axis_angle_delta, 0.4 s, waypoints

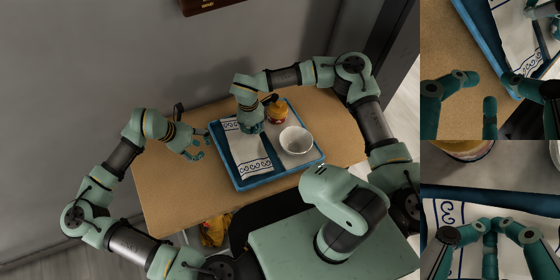R 510 -74 53, 1 -16 -99, -91 41 -8, 0, tips 0 -6 148, 6 4 148, -7 4 148. L 474 123 115, -1 -57 -82, 0 -82 57, 29, tips 0 23 146, 20 -11 147, -19 -11 146. Base. Camera -74 246 1006, 53 -15 -84, -35 -94 -5

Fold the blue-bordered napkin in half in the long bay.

right position: -0.6 -0.9 -2.6; rotation: 0.49 0.82 -0.29 0.2; gripper: 1.6; thumb: 0.0 1.6 -0.9; index: -2.3 -1.4 -1.5; middle: 2.3 -1.4 -1.5
left position: 0.0 0.0 0.0; gripper: 3.0; thumb: 0.0 0.0 0.0; index: 0.0 0.0 -0.1; middle: -0.1 0.0 0.0
base: 0.0 0.0 0.0
